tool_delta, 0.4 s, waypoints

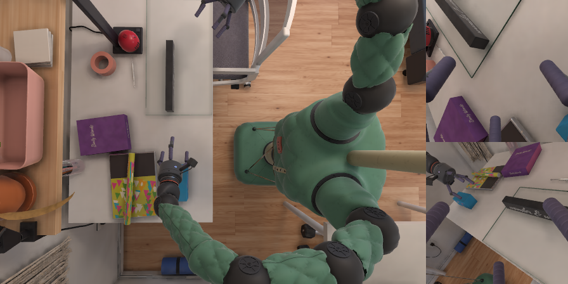R -1 775 412, -63 25 -73, -76 -1 65, 102. L -133 889 4, 0 66 75, 86 38 -33, 95. Camera 1761, 2 100 3, 100 -2 0

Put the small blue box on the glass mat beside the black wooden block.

R500500500500500500500 L412569407500501499500
